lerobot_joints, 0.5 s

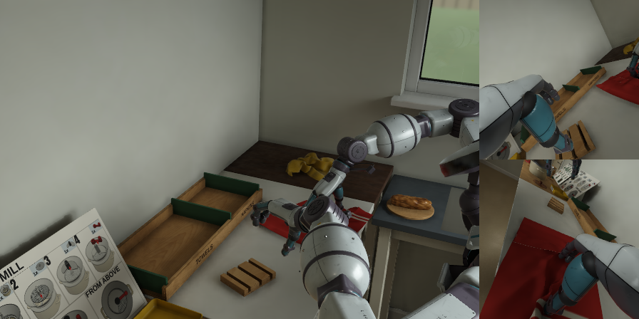R joints -19 113 53 120 109 -42 -18, 651 -223 860, 1 1 -100, 49 87 1, 107, tips 22 -6 153, 30 122 154, 6 121 154. L joints 147 74 -96 138 55 -52 58, 662 190 1004, 40 -16 -90, -84 34 -43, 95, tips 22 -1 153, 30 -116 155, 6 -116 154. Torso joints 251. Base. Camera 142 1371 1803, 43 -81 -41, -88 -48 1
{"right_j1.pos": -19.1, "right_j2.pos": 113.4, "right_j3.pos": 53.3, "right_j4.pos": 120.2, "right_j5.pos": 109.2, "right_j6.pos": -42.4, "right_j7.pos": -18.0, "right_grip.pos": 90, "right_thumb_x.pos": 21.9, "right_thumb_y.pos": -5.9, "right_thumb_z.pos": 153.2, "right_index_x.pos": 29.6, "right_index_y.pos": 121.6, "right_index_z.pos": 154.4, "right_middle_x.pos": 5.9, "right_middle_y.pos": 121.4, "right_middle_z.pos": 154.2, "left_j1.pos": 147.4, "left_j2.pos": 74.5, "left_j3.pos": -96.1, "left_j4.pos": 137.9, "left_j5.pos": 54.6, "left_j6.pos": -51.7, "left_j7.pos": 57.7, "left_grip.pos": 80, "left_thumb_x.pos": 21.5, "left_thumb_y.pos": -0.6, "left_thumb_z.pos": 153.4, "left_index_x.pos": 29.6, "left_index_y.pos": -116.1, "left_index_z.pos": 154.6, "left_middle_x.pos": 5.5, "left_middle_y.pos": -115.7, "left_middle_z.pos": 154.4, "t1.pos": 251.4, "forward.pos": 0.0, "left.pos": 0.0, "turn_left.pos": 0.0}

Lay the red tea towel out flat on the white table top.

{"right_j1.pos": -14.2, "right_j2.pos": 113.1, "right_j3.pos": 48.5, "right_j4.pos": 128.0, "right_j5.pos": 91.1, "right_j6.pos": -39.0, "right_j7.pos": 11.0, "right_grip.pos": 89, "right_thumb_x.pos": 23.2, "right_thumb_y.pos": -4.3, "right_thumb_z.pos": 153.2, "right_index_x.pos": 29.5, "right_index_y.pos": 121.6, "right_index_z.pos": 154.4, "right_middle_x.pos": 5.9, "right_middle_y.pos": 121.4, "right_middle_z.pos": 154.2, "left_j1.pos": 147.4, "left_j2.pos": 74.4, "left_j3.pos": -96.1, "left_j4.pos": 137.8, "left_j5.pos": 54.6, "left_j6.pos": -51.8, "left_j7.pos": 57.7, "left_grip.pos": 80, "left_thumb_x.pos": 21.6, "left_thumb_y.pos": -0.7, "left_thumb_z.pos": 153.4, "left_index_x.pos": 29.7, "left_index_y.pos": -115.2, "left_index_z.pos": 154.6, "left_middle_x.pos": 5.5, "left_middle_y.pos": -116.2, "left_middle_z.pos": 154.4, "t1.pos": 251.3, "forward.pos": 0.1, "left.pos": 0.2, "turn_left.pos": 0.0}
